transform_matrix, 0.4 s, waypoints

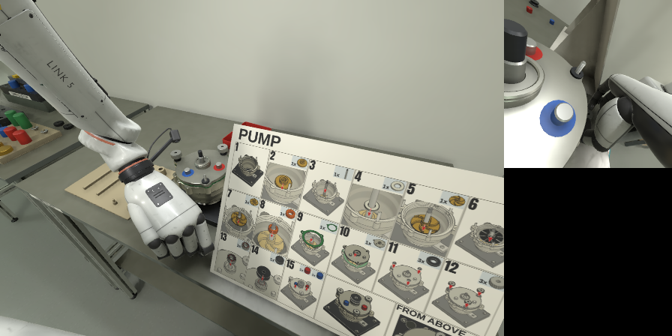R 396 -11 861, -3 -5 -100, -54 -84 6, 9, tips 24 44 154, 25 86 157, 9 62 91, -14 59 81, -30 59 73. Camera 136 -216 1321, 76 17 -63, 18 -98 -5
matrix: 0.840 -0.542 -0.034 0.396 -0.543 -0.838 -0.050 -0.011 -0.001 0.061 -0.998 0.861; gripper: 0.009; thumb: 0.024 0.044 0.154; index: 0.025 0.086 0.157; middle: 0.009 0.062 0.091; ring: -0.014 0.059 0.081; little: -0.030 0.059 0.073

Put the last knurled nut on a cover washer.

matrix: 0.840 -0.542 -0.034 0.396 -0.543 -0.838 -0.050 -0.010 -0.001 0.060 -0.998 0.865; gripper: 0.000; thumb: 0.025 0.049 0.152; index: 0.026 0.081 0.155; middle: 0.009 0.064 0.089; ring: -0.015 0.060 0.079; little: -0.030 0.059 0.072
